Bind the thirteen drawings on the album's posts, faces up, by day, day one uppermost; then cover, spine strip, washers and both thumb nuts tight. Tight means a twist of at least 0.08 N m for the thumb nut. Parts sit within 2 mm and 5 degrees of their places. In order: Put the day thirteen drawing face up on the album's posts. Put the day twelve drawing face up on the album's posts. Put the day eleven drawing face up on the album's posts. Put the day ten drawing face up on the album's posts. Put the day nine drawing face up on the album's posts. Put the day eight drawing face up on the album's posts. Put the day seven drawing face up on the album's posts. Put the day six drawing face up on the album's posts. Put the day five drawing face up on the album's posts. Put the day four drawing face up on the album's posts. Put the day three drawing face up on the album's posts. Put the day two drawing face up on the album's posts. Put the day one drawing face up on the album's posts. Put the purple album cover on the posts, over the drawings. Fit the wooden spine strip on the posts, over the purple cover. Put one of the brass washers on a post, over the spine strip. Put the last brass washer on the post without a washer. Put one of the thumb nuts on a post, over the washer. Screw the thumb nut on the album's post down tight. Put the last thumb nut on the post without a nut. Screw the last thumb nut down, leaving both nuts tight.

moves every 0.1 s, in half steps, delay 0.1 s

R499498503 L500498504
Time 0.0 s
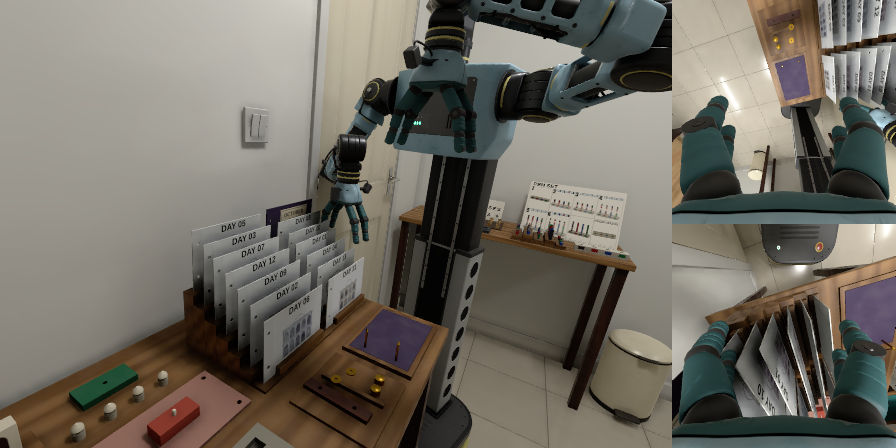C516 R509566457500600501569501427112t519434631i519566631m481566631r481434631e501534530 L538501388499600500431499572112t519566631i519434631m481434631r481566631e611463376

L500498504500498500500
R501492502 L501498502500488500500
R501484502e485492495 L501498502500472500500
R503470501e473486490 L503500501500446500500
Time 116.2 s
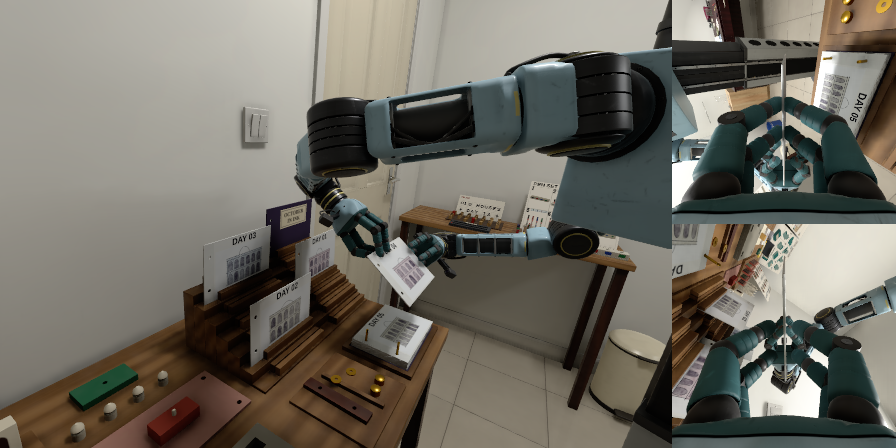C516 R550568427438491422550419469015t519485631i519516631m481516631r481484631e650550438 L527559408570558457450582529000t519504629i519494630m481494630r481505630e502503360

Rt500505500i500495500m500496500r500505500 Li500542460r500461465
Rt500505500i500495500m500495500r500505500
Rt500505500i500495500r500505500
Rt500505500i500495500m500495500r500505500
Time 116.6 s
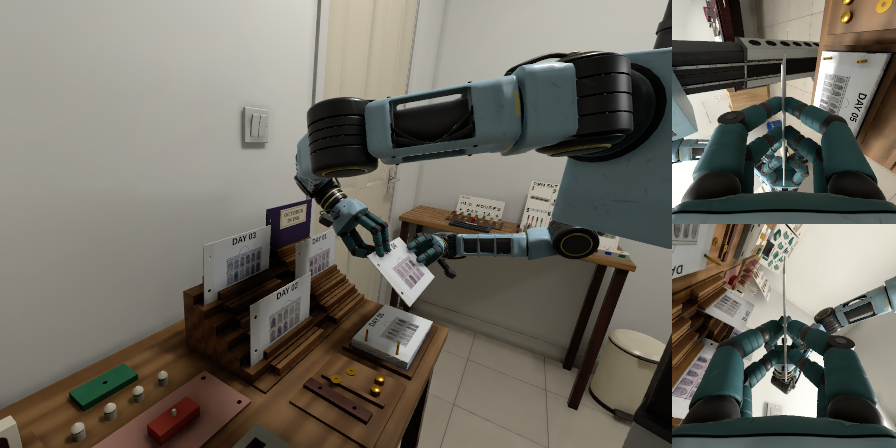C516 R550568427438491422550419469004t519491631i519510631m481511631r481490631e650550438 L527559408570558457450582529000t519504629i519494630m481494630r481505630e502503360

Ri500497500m500495500r500505500
Rt500502499i500497498m500499499r500501499
Rt500513493i500479489m500481490r500518490
Rt500524484i500464473m500466475r500533475 L503496501t500480488i500535472m500534474r500468476
Rt500531477i500457461m500458463r500541463 L495492503t500493497i500514493m500513494r500488494
L488486507t500501500i500499500m500499500r500501500
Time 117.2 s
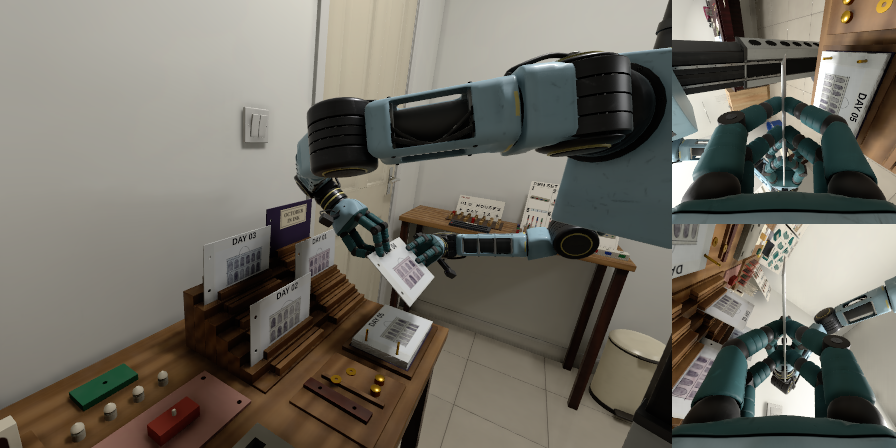C516 R550568427438491422550419469000t519495631i519507631m481507630r481495630e650550438 L527559408570558457450582529000t519505630i519494630m481494630r481505630e502503360

Rt500529478r500539465 L479478512502500503500t500503500i500497500m500497500r500503500
R507502500499500498500 L474474515504500507500t500504500i500495500m500495500r500504500
R507508500499500494500 L478474513510500517500t500512500i500489500m500489500r500511500
R507514500496500486500 L488478507516500528500
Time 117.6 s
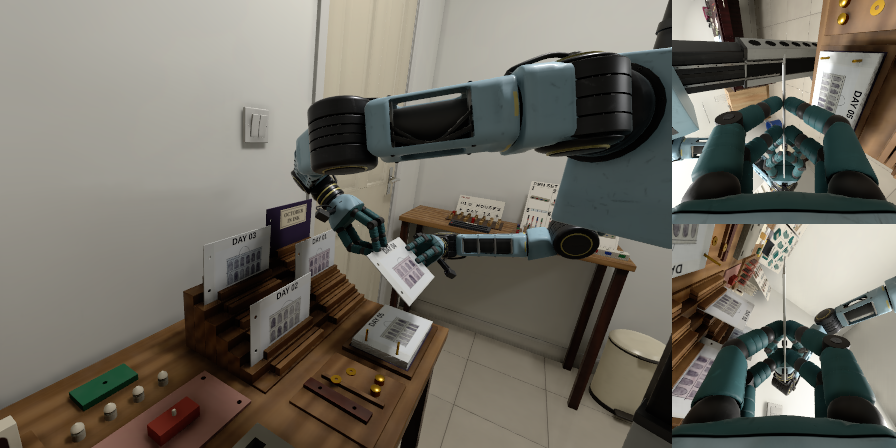C516 R550568427437490423550419469000t519496630i519506631m481507630r481495630e650550438 L524557410569559458449581530001t518508630i519490631m481491631r481508630e502502361

R506524503494502478500 L497482499525500543500t500508501i500493500
R508532505492502470500 L504484495533500555500
R508540505490504464500 L508486493538500564500
R507546508488504460500 L509486492542500568500t500496500i500505500m500505500r500496500
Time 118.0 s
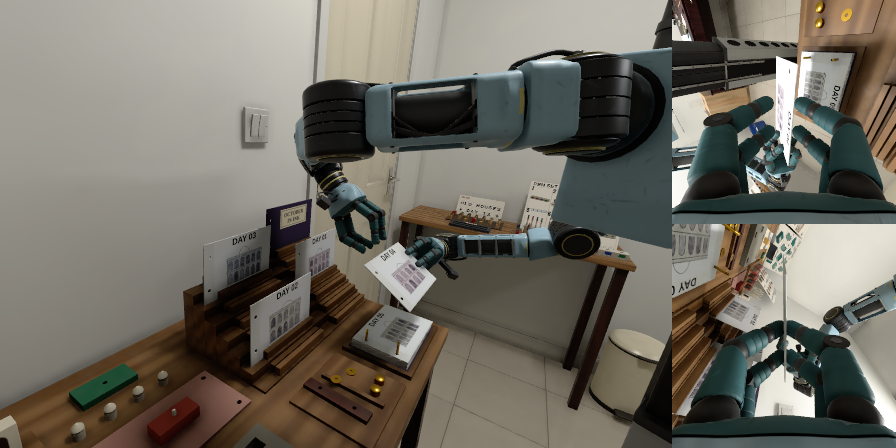C516 R550571428436494423542414471000t519496630i519506631m481507630r481495630e651550438 L522555411556575465435566538021t518519631i519481631m481481631r481518631e500497355

R508548509486504457500e503494517 L511488491542500568500t500495500m500505500
R509550511486504457500 L511488491543500570500t500496500
R508550509488504456500 L511490491542500568500t500497499i500505498m500505498r500495499
R508548509489504458500 L512490493541500566500t500491496i500514494m500514494r500486495
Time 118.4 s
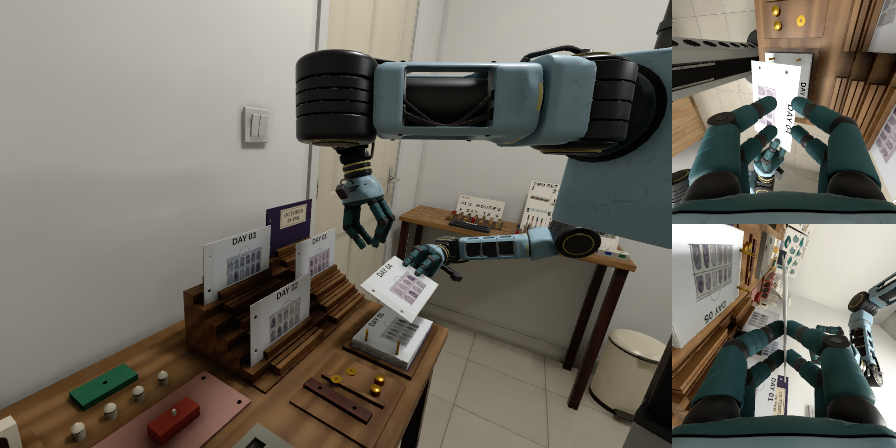C516 R551579429435504424521405477000t519496630i519507631m481507630r481495630e652550440 L522554410524596484417528549013t518514631i519485631m481485631r481515631e499492343

R509544507490504459500 L512492493536500558500t500500501i500500501m500500501r500500501
R509538507491504466500 L510494494530500547500t500502501
R508528505494502474500 L509496495522500533500i500493503m500493503
R502520503494502482500 L507496496513500522500
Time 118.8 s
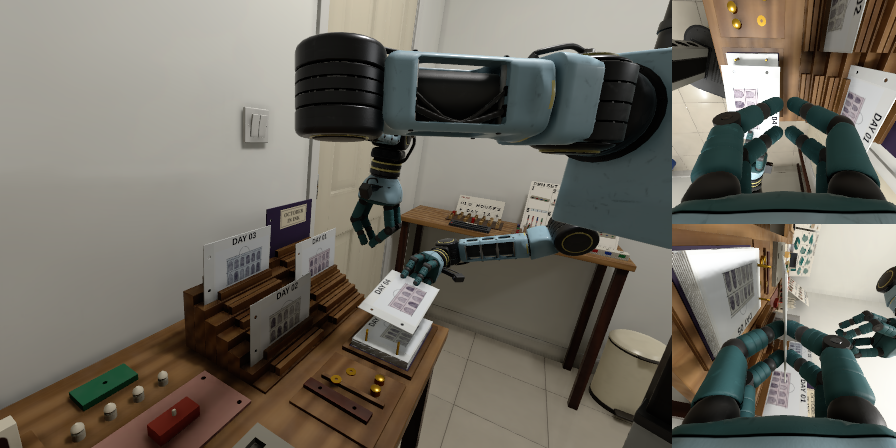C516 R552586430435513425500402483000t519496630i519507631m481507630r481495630e652549441 L523553409491600504414490550006t518512631i519490630m481490630r481511630e500491336

L505498497
Rt500528479
hold
hold
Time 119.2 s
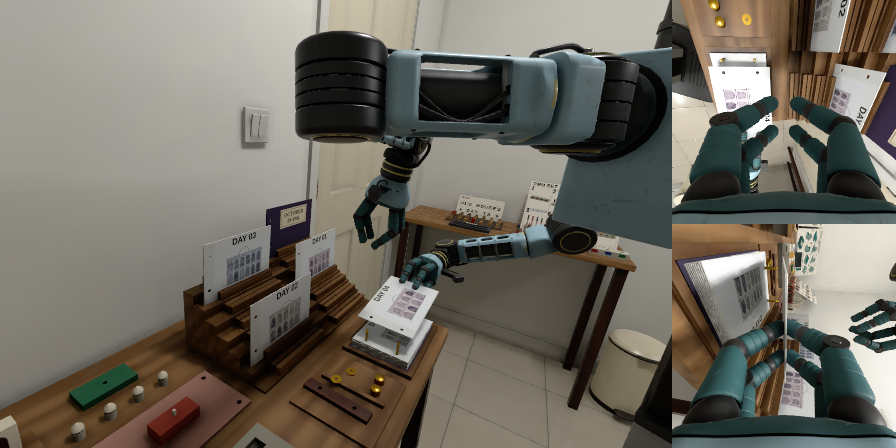C516 R552589431436516425492401485000t519496630i519507631m481507630r481495630e651549442 L523553409481598510416479549012t518514631i519486631m481486631r481514631e500491335

hold
R501500495 L491496496501500502500
R497502490500498500500 L473496493502500503500
R491506480 L438494490503500505500
R486506473500496500500 L405494484504500507500
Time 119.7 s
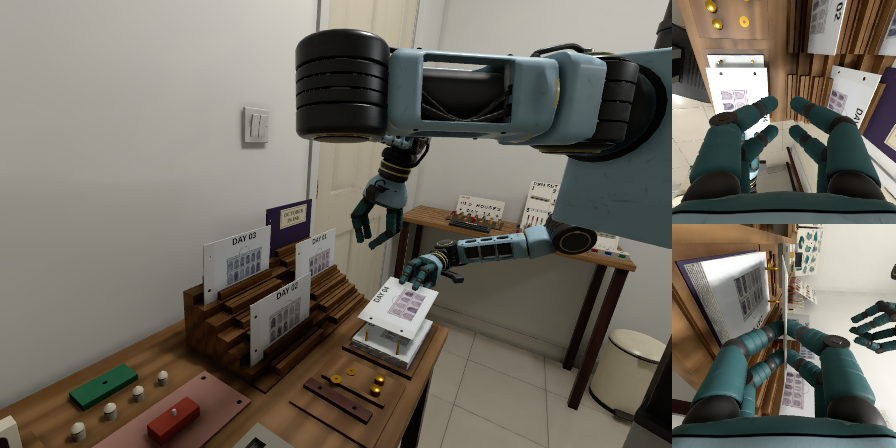C516 R551589430436517425492401485000t519496630i519507631m481507630r481495630e651549442 L521552408481598510416478549012t518514631i519486631m481486631r481514631e500491333

R486506473 L369490479505500509500
R491508480 L344488476507500512500
R495510487 L325486471508500514500
R499514494 L316486467508500514500
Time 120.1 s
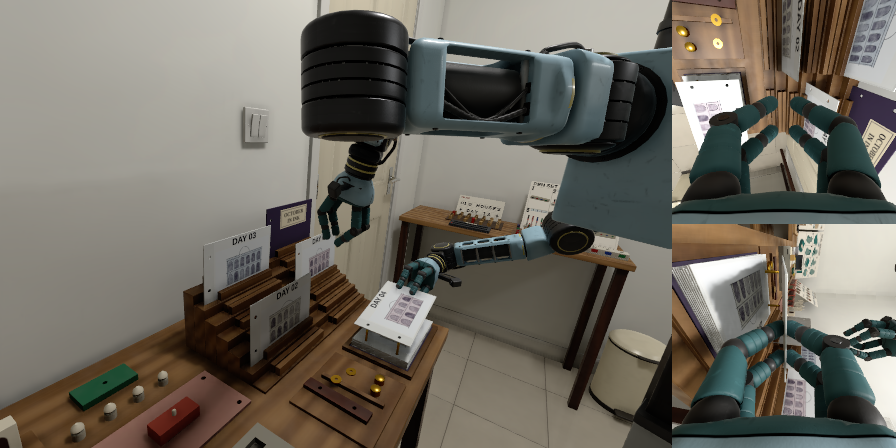C516 R549591426437517424492401485000t519496630i519507631m481507630r481495630e648549440 L501551406477596513417474549012t518514631i519486631m481486631r481514631e503490324

R498514501 L311486467506500515500
R498512504 L312488469506500515500
R503510501 L326488473506500515500
R511512496 L347488477506500515500
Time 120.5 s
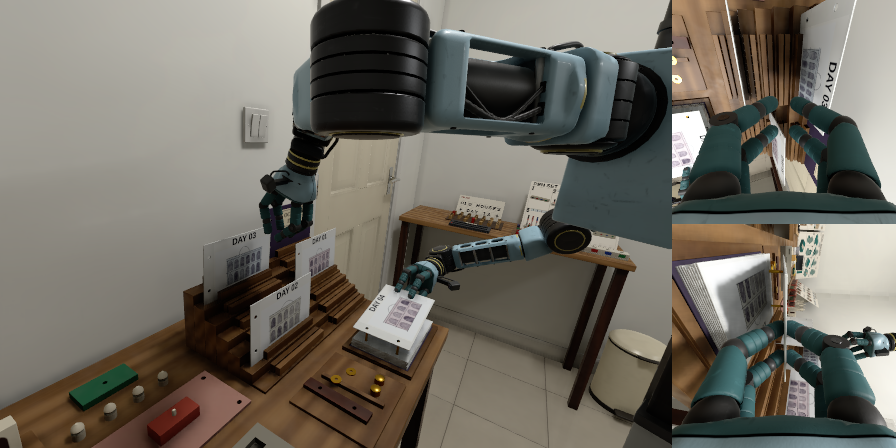C516 R548593426437517424492401485000t519496630i519507631m481506630r481495630e645548440 L472550401471594516419467548012t518514631i519486631m481486631r481514631e505489318

R511514496 L383488483
R505516497t499528480i500458461 L417490489505500509500
R500516500 L452494493
R499514498
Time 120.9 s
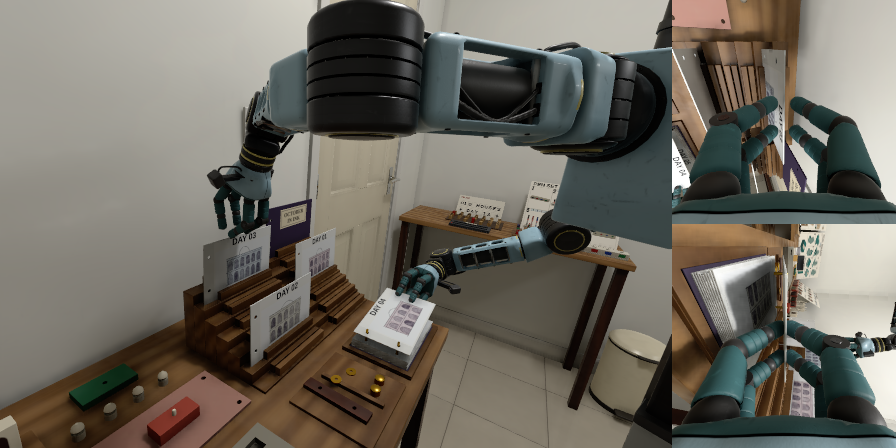C516 R549595426437517424492401485000t519496630i519507631m481507630r481495630e645548439 L453549398467592519420462547012t518514631i519486631m481486631r481514631e505490319

hold
R502504499
hold
hold
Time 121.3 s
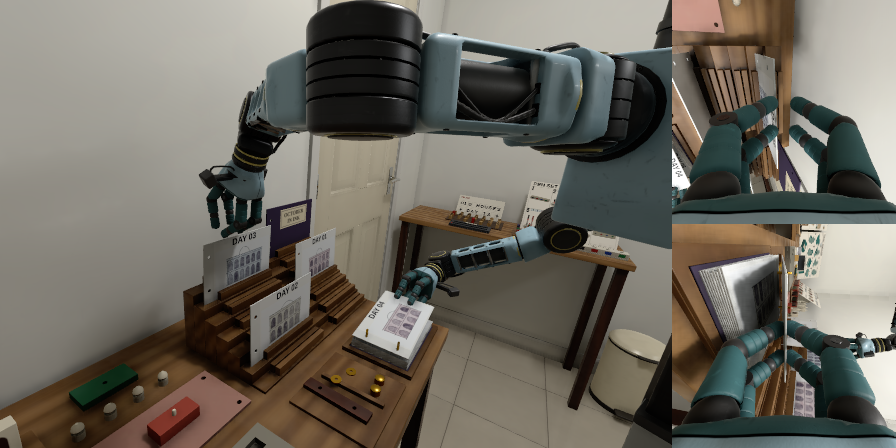C516 R549597426437517424492401485000t518496630i519507631m481507630r481495630e642547439 L451549398466592519421461547012t518514631i519486631m481486631r481514631e505490320

hold
R502500499504500495500t500522486i500465473m500467475r500532476 L503502501
R503500498508500490500t500508496i500486493m500487494r500512494 L505508501
R502502496516500484500t500499500i500501500m500501500r500499500 L505520501
R501502495524500477500t500497500i500503500m500503500r500497500 L507530500
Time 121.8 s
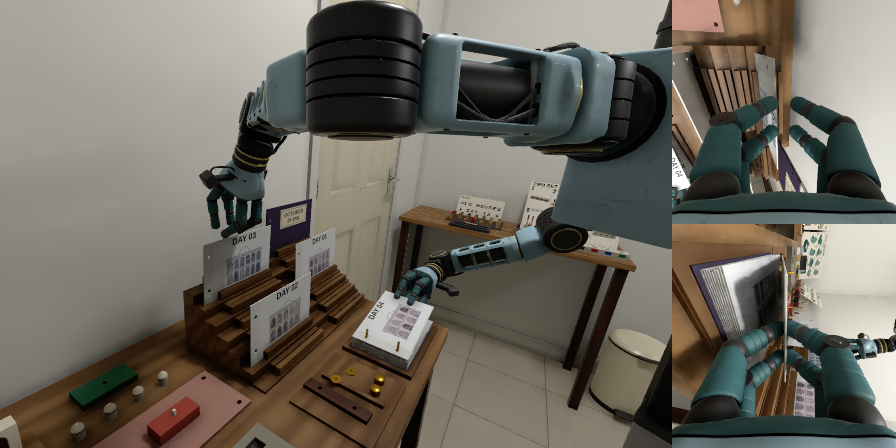C516 R549597426437519424490402483000t519495630i519507631m481507630r481495630e643548439 L451549398466592519421461547012t518514631i519486631m481486631r481514631e505490320

R499502494528502472500t500496500i500505500m500505500r500495500 L507534500
R498504492529502471500t500493500i500506500m500506500r500493500e525494527 L506532499
R499506494525502476500t500493500m500506500e515490526 L506524499
R501506497519502482500t500496501i500503500m500502501 Lt500495500i500505500m500505500r500494500
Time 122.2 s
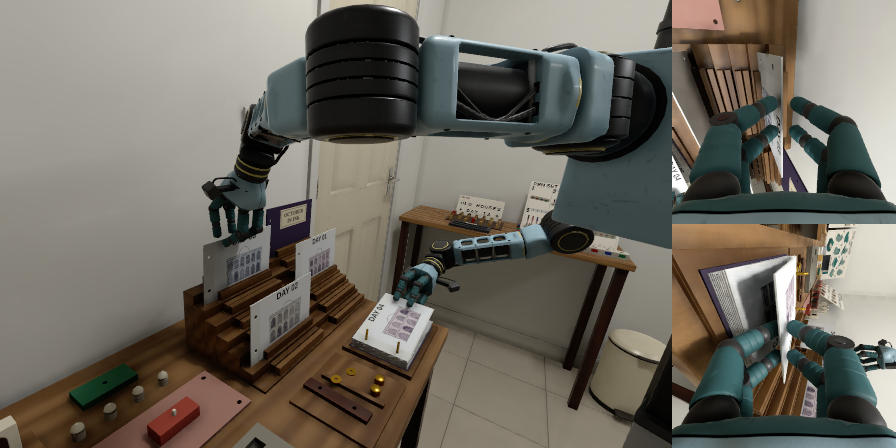C516 R548598425441537428477407471005t519490630i519511631m481512631r481490630e648548442 L451554399466592519421461547012t518514631i519486631m481486631r481514631e504490320

R509504507i500501500r500498501 L505504501
R516502519i500498499m500499500r500501500 Li500505500m500505500r500494500
R523500528t500504498i500493497m500494497r500507498 L504496502498500497500t500495500i500505500m500505500r500494500
R527498533t500507497i500489496m500490496r500510496 L501492502495500491500t500495500i500505500m500505500
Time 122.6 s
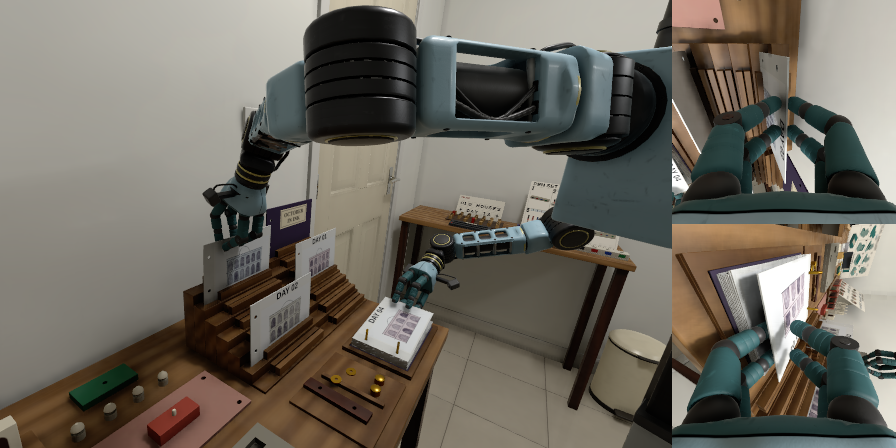C516 R549600426444548432470412463012t519486631i519514631m481514631r481486631e650547445 L452556399466592519421461547003t518510631i519490631m481490631r481509631e504491321

R524492530499498505500t500504498i500494498m500493498r500507498e510500508 L498482501487500482500i500501500m500503500r500499499e486494536
R519482521499496514500t500497502i500505502m500504502r500495502e516500507 L497470502480500470500t500489494i500519490m500519490r500481489
R514468515498496524500t500495502i500508503m500507503 L494450501475500461500t500479485i500535474m500535474r500465474
R513456511498494536500m500506502 L493432504475500457500t500471477i500543460m500543460r500457460
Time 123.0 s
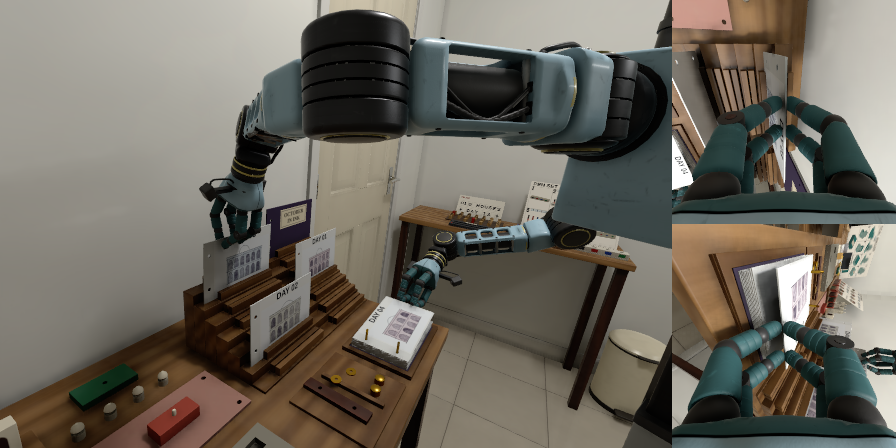C516 R552599430443546432472411463002t519490630i519507629m481508629r481492629e653547446 L451554399473595514418470549000t518506631i519492632m481492632r481507631e503490324

R513444511497492546500i500503501 L497412506479500464500t500472479i500541462m500541462r500458462
R513436511497492553500t500495500i500506500m500507500r500493500 L501400509485500474500t500473481i500540464
R515428514496492556500t500494500i500506500 L506396506
R515424514495492559500t500495500 L508398502496500493500r500460463
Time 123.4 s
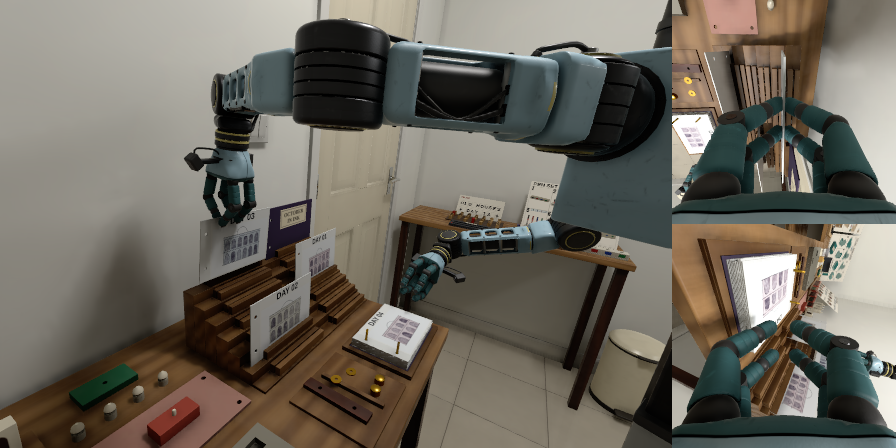C516 R553591432437533429492407464014t519485631i519515631m481514631r481485631e656548445 L450543399493600503414492551000t518505629i519494630m481494630r481505630e500488336

R516422516495490559500 L515416498497500495500
R515422514496490560500 L525438499496500493500
R514428512496492556500 L543470502492500486500
R512436512495492551500 L564498506486500480500
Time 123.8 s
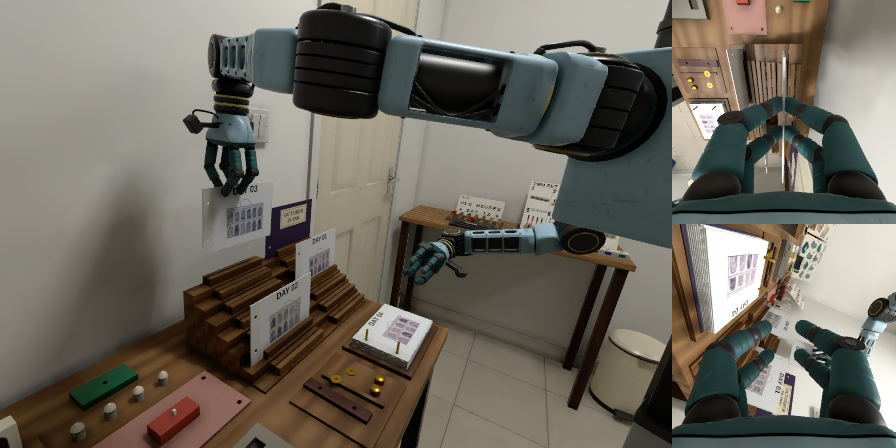C516 R556579434434512426522409466024t519480631i519520631m481520631r481480631e658549443 L452529399497600501414497551000t518505629i519494630m481494630r481505630e500484338

R510448508495494542500 L590524512481500472500
R509462507496494533500 L613544515477500465500
R506476503 L632556515475500457500e498514529
R504488502500498512500 L645560517472500452500e500518532
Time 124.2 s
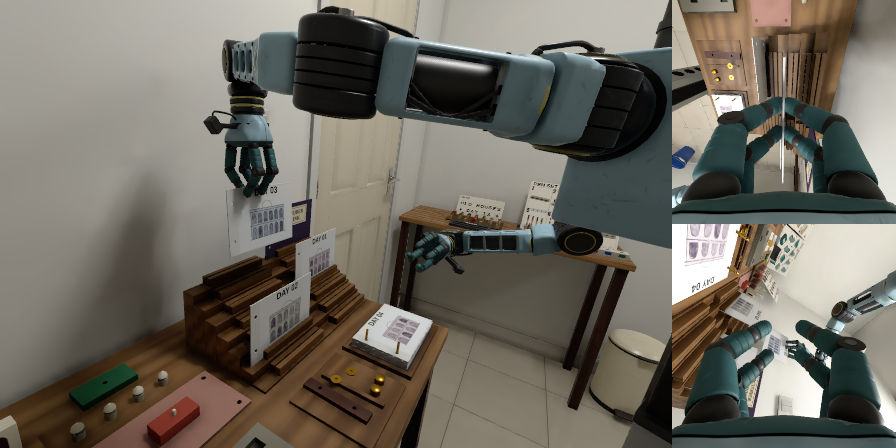C516 R557570436436495423544416469024t519480631i519520631m481520631r481480631e656549442 L463531401509599493415512551000t518505629i519494630m481494630r481505630e499485341

R503494501 L651562516471500450500e499522538
L655562515471500450500e498526543
L655566515471500450500e501538546
L655570515470500448500e503540549
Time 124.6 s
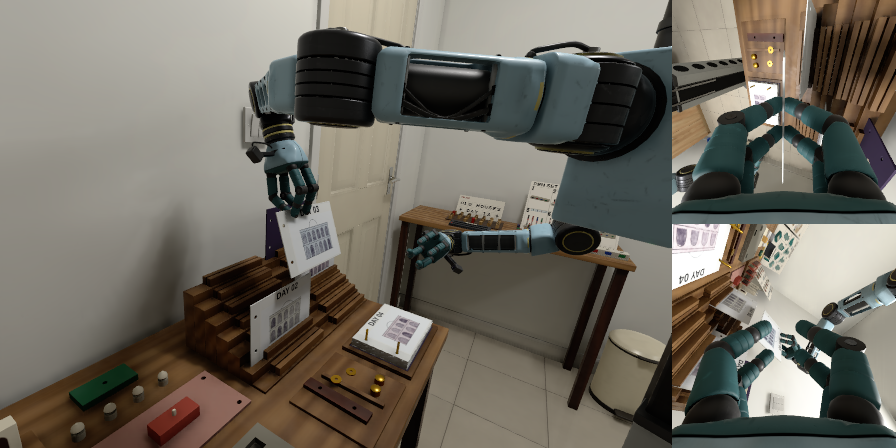C516 R557568436437491423549418470024t519480631i519520631m481520631r481480631e655549442 L486541404533592479421539547000t518505629i519494630m481494630r481505630e499488345

Re500498504 L651572516471498450500e506550554
L646572516472498452500e510552557
L633564512474498455500
L614556509478498462500
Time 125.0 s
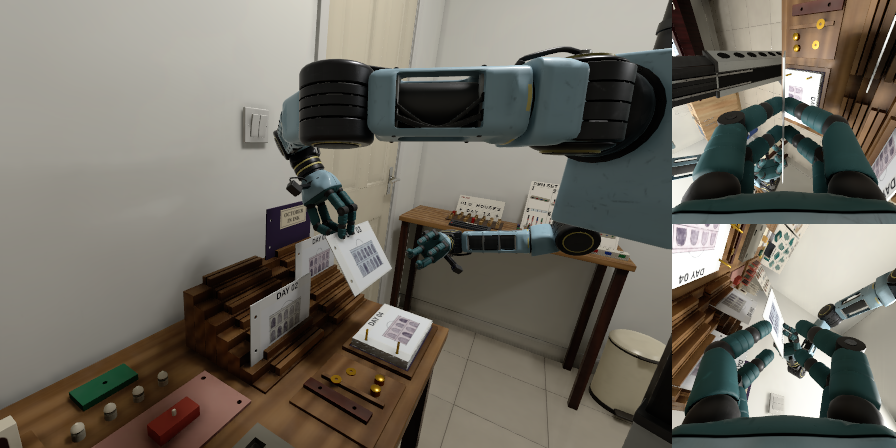C516 R557568436437491423549418469024t519480631i519520631m481520631r481480631e655549442 L509551406555576465435565539000t518505629i519494630m481494630r481505630e500495353

L590544507484498470500
L568532504489498477500
L543518502t500474482i500541463m500541462
hold
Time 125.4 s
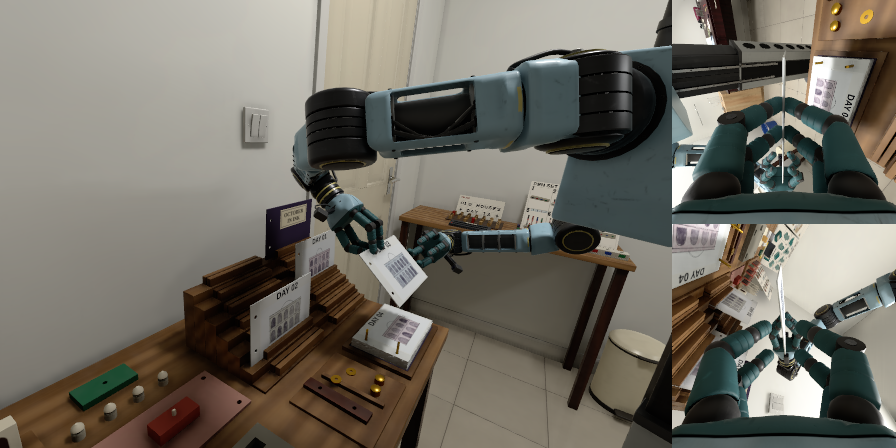C516 R557568436437491423549418469024t519480631i519520631m481520631r481480631e655549443 L525558408568561458448579531000t518505629i519494630m481494630r481505630e502501359

hold
hold
L502498499
hold
hold
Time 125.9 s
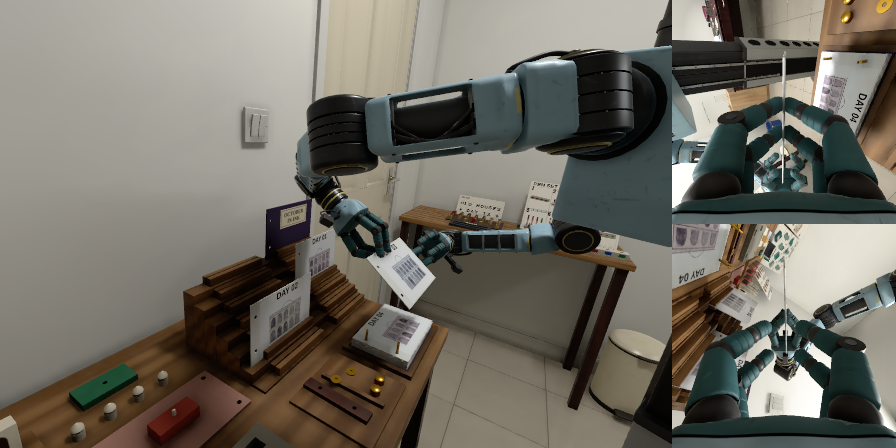C516 R557568436437491423549418469024t519480631i519520631m481520631r481480631e655549443 L527560408570558458450582530000t518505629i519494630m481494630r481505630e502502359

hold
R498498492
R493496483
R483492471
R476490459501500502500
R470490453502502503500
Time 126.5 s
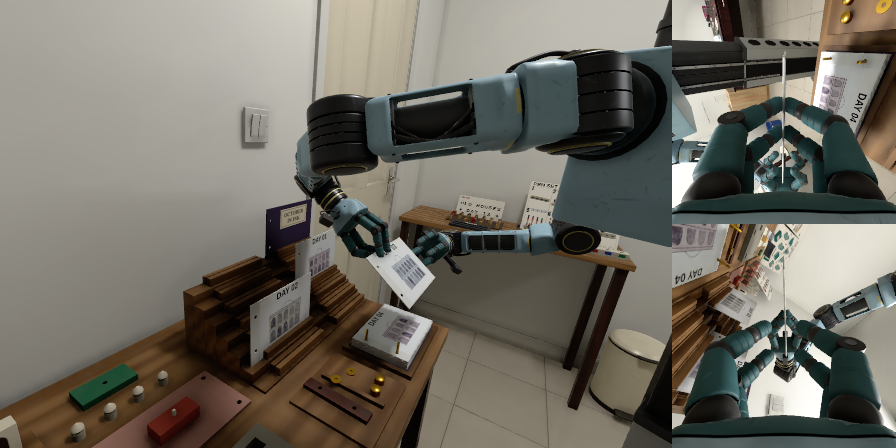C516 R556568435437491423549418470024t519480631i519520631m481520631r481480631e654549442 L527560408570558458450581530000t518505629i519494630m481494630r481505630e502502359

R469490456
R478494467
R488496479t500505500i500495500m500495500r500505500 Lt500475483m500541461
hold
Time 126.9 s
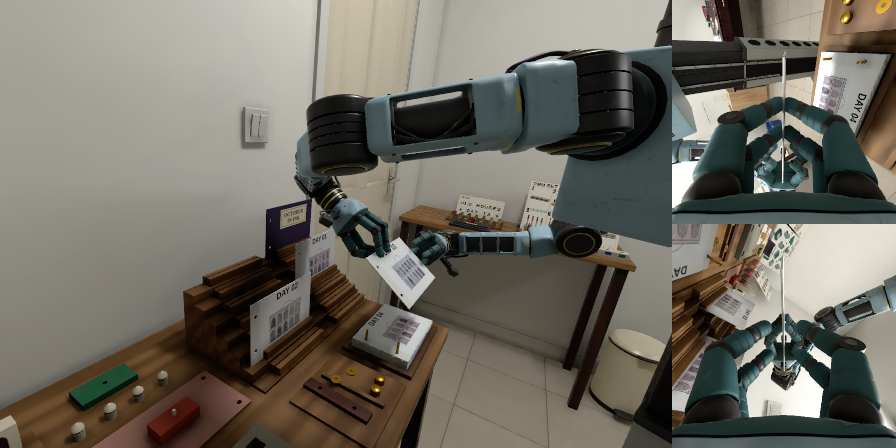C516 R551567428437491423550419469024t519480631i519520631m481520631r481480631e652550439 L527560408570558458450581530000t518505629i519494630m481494630r481505630e502502359

R500500496t500505500i500495500r500505500
Rt500505500i500495500m500495500r500505500
Rt500505500i500495500m500495500r500505500
Rt500505500i500495500m500495500r500505500
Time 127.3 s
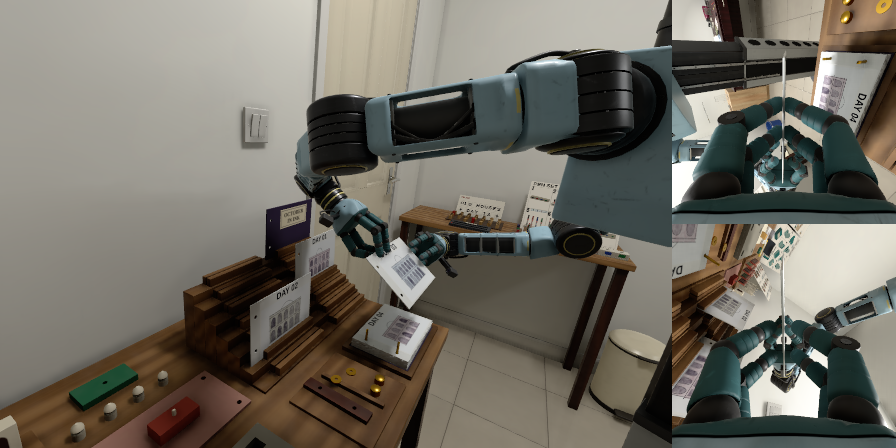C516 R550567427437491423550419469013t519485631i519515631m481515631r481485631e652550438 L527560408570558458450581530000t518505629i519494630m481494630r481505630e502502359

Rt500505500i500495500m500495500r500505500
Rt500505500i500495500m500495500r500505500
Rt500505500i500495500m500495500r500505500
Rt500504500i500495500m500495500r500505500
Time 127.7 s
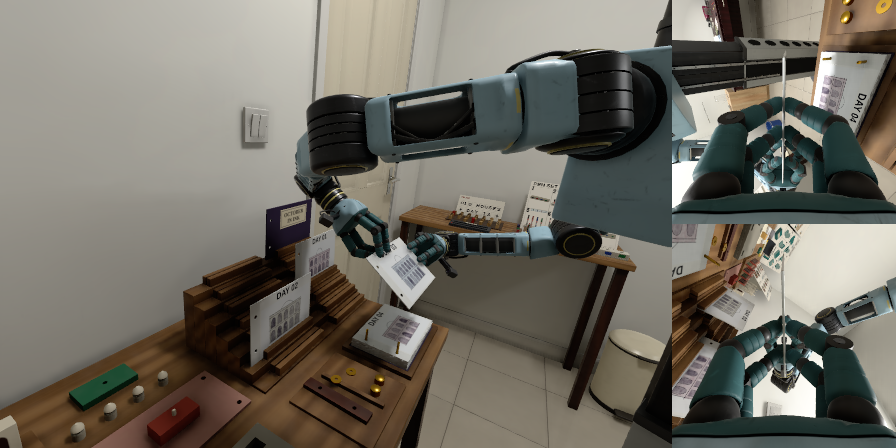C516 R550567427437491423550419468002t519492631i519509631m481509631r481491631e652550438 L527560408570558458450581530000t518505629i519494630m481494630r481505630e502502359

Rt500512494i500482491m500483491r500517491
Rt500523485i500467476m500467476r500532477
Rt500530476i500458460m500458461r500541461
Ri500459461m500459462r500540462 L503498501
Rt500528479i500459462m500460463r500540463 L501496502t500481489i500534475m500534473r500467475
Ri500460463r500539464 L496490505t500493497i500513494m500514493r500487494
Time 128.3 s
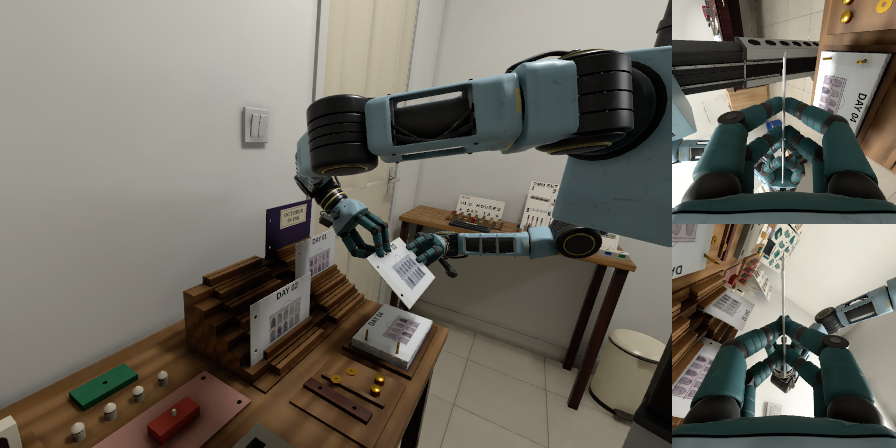C516 R550567427437491423550419468000t519495630i519506631m481506630r481495630e652550438 L527560408570558458450581530000t518505629i519494630m481494630r481505630e502502359

L489484509t500501500i500499500m500499500r500501500
L481478511501500502500t500503500i500497500m500497500r500503500
R507502500501498497500 L476474514504500507500t500505499i500495499m500495499r500505499
R505508501500500493500 L479474512510500517500t500512500i500489499m500489499r500512499
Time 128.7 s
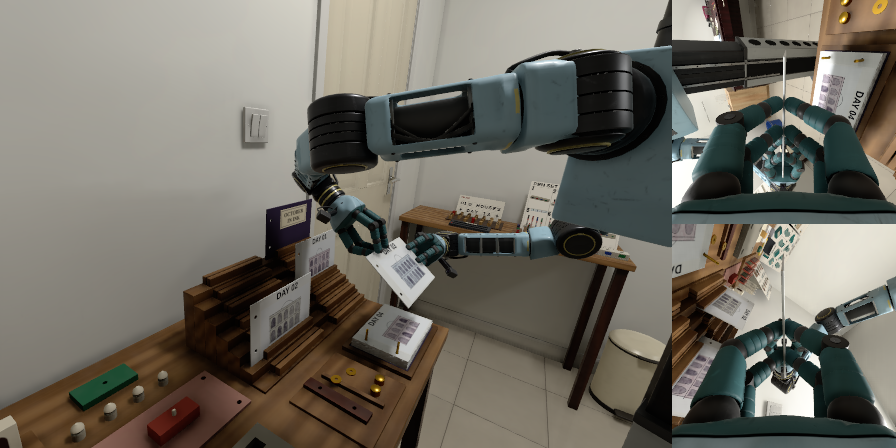C516 R550567427436491423550419469000t519495630i519506631m481506630r481495630e652550438 L525557409570558458450581530000t518508630i519491631m481491631r481508631e502502360

R503514501496500486500 L488480507516500528500t500510501i500490500m500490500r500511500
R502526503494502478500 L496482500525500543500t500507502
R503534505492502470500 L502486496531500553500i500497501
R505542509489502465500 L508486493538500564500
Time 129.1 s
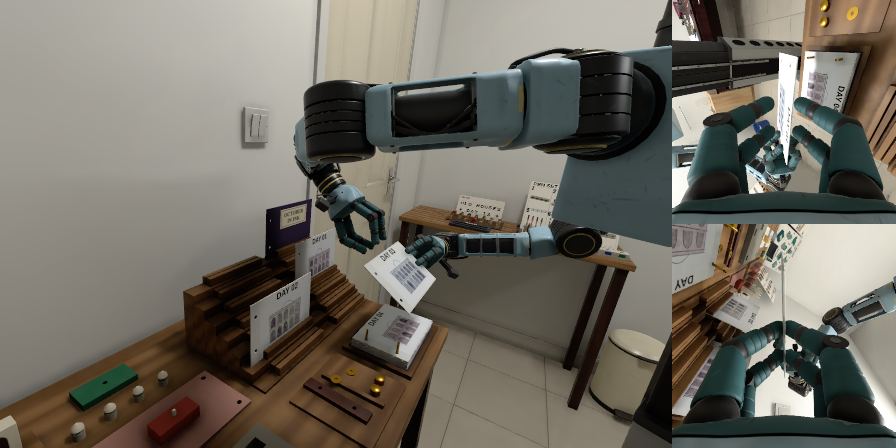C516 R550570427436494424543415470000t519495630i519506631m481506630r481495630e652550438 L522555411559572464438569537020t518518631i519482630m481482631r481518631e501498358

R507546512488504460500 L509488492540500567500t500496500i500503500m500504500r500496500
R507548512486504457500 L511488491543500570500i500504500
R509548511486504457500e501496518 L511488491543500570500i500504500
R507550508488504456500 L510488489542500568500t500497499i500505499m500504499r500496499
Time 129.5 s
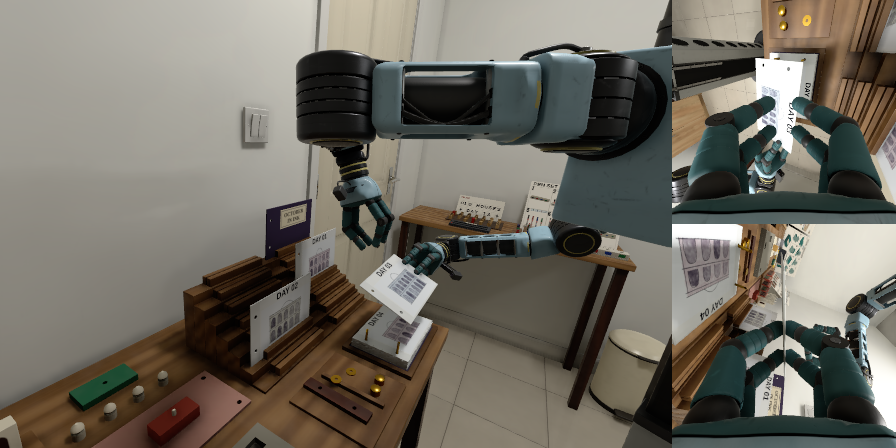C516 R550577429434503425524406476000t519495630i519506631m481506630r481495630e652549440 L522554410528594481419534548015t518515631i519484631m481484631r481516631e499493346

R507550508489504458500 L510490489541500566500t500490496i500516494m500515494r500485494
R507544508488502460500 L509492492536500558500t500497499i500506498m500505498r500494498
R505538509490502467500 L509494495529500550500t500492497i500513495m500513495r500487495
R504528507492502475500 L507494496520500534500t500505502i500492503m500493503r500507503
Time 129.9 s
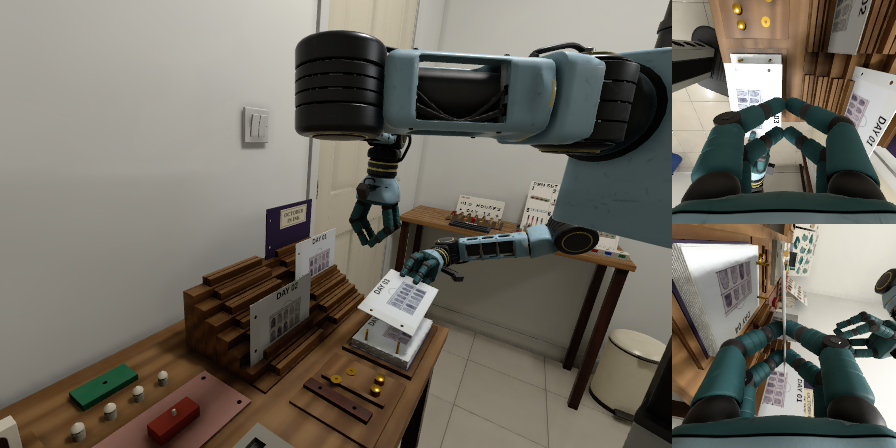C516 R551585430435513425502402482000t519495630i519506631m481506630r481495630e652549442 L523553409494600502414494550000t518509629i519494628m481493628r481507628e500491336

R505520504496502481500 L505496497513500522500t500505502
R504510502 Lm500493503
hold
R503500501499500498500
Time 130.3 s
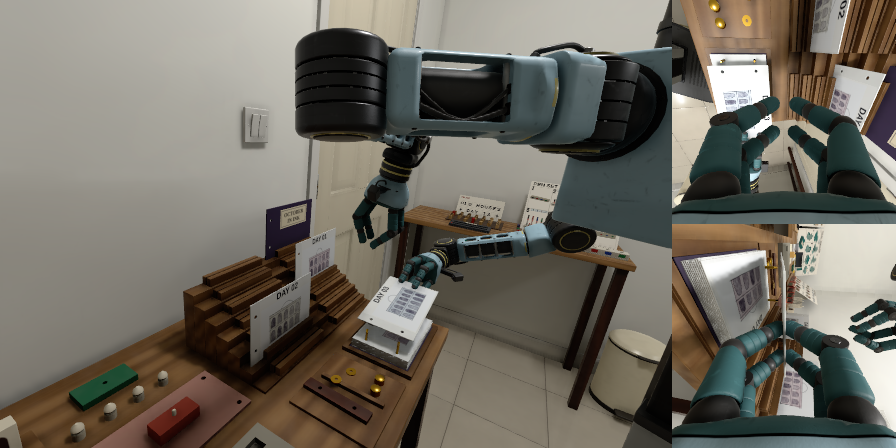C516 R551588431436517425492402484000t519495630i519506631m481506630r481495630e651548443 L523553408481598510416479550010t518514631i519487630m481487630r481513630e500491334

hold
hold
hold
R501500495 L496502493501500502500
R498502489 L486506488
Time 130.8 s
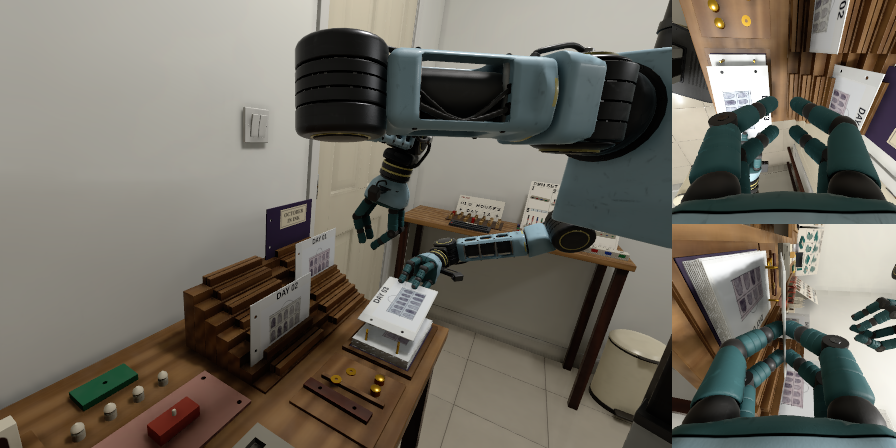C516 R551589431436517425491402485000t519495630i519506631m481506630r481495630e651548443 L523553408481598510416479549012t518514631i519486631m481487631r481514631e500491334

R496506481t500527481i500460462m500460463 L463512473503500505500
R493506476 L442520460504500507500
R493506476 L420526447506500510500
R495504480 L403530439507500512500
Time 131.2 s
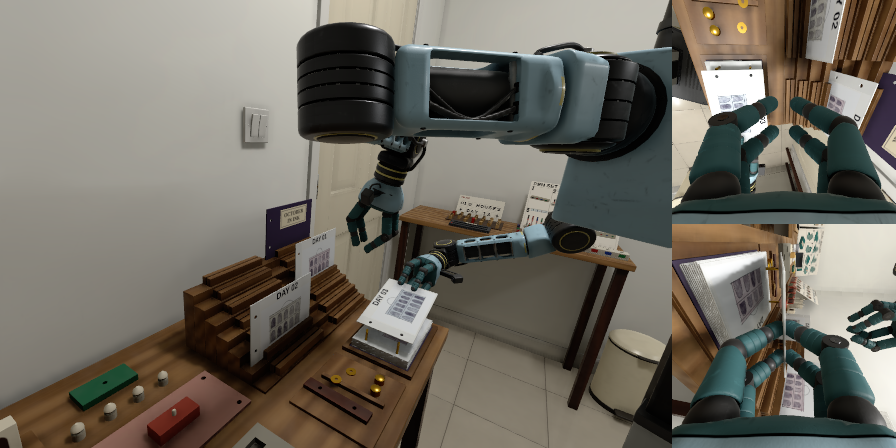C516 R551589429436517425491402485000t519495630i519505630m481506630r481495630e650548442 L518554406480597511416477549012t518514631i519486631m481487631r481514631e502491328

R498508485 L393536433507500512500
R500512493 L386540433506500515500
R499516498 L384542434506500515500
R498514504 L384540436506500515500
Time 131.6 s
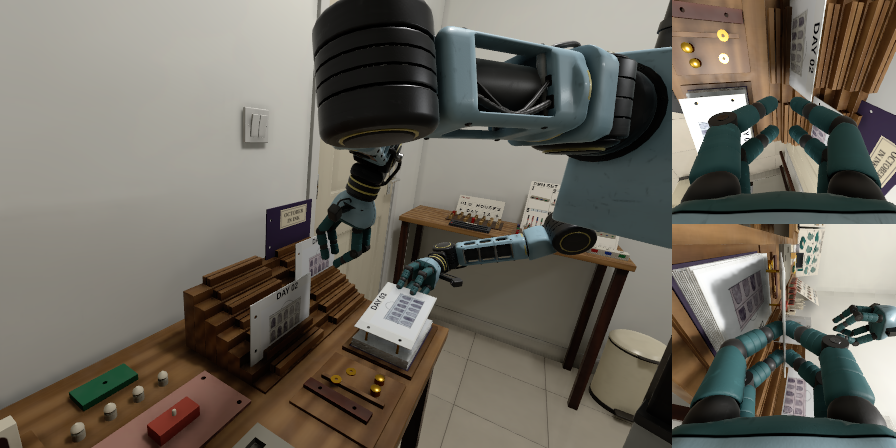C516 R549591426436517425491402485000t519495630i519505630m481506630r481495630e649549441 L502560396474596515418471548012t518514631i519486631m481486631r481514631e507490314

R503514501 L391536441507500512500e533496453
R508512498e500500500 L404530447507500512500e525500464
R510514497 L427522459
R505512497 L452514470502500508500
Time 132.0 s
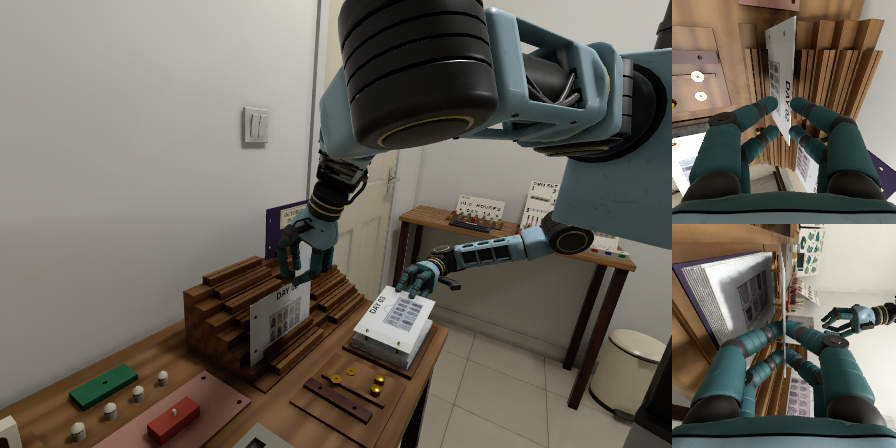C516 R549593427436517425491402485000t519495630i519505630m481506630r481495630e647549440 L484566387468593518420464547012t518514631i519486631m481486631r481514631e512489306

R502514499 L473508481
R499512498
L497500495501500502500
hold
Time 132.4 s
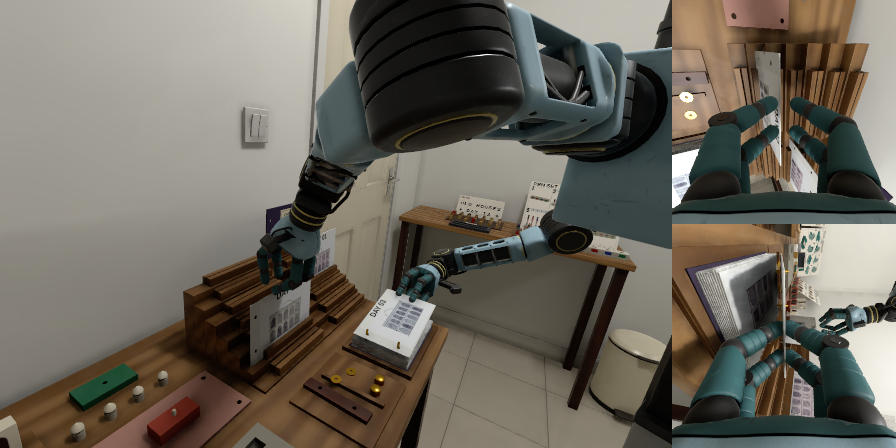C516 R550595427436517425492401485000t519495630i519505630m481506630r481495630e646548440 L478568383466592519421461547012t518514631i519486631m481486631r481514631e514489304

hold
hold
hold
R502500499504500495500t500521487i500467474m500467474r500533475 L502504499
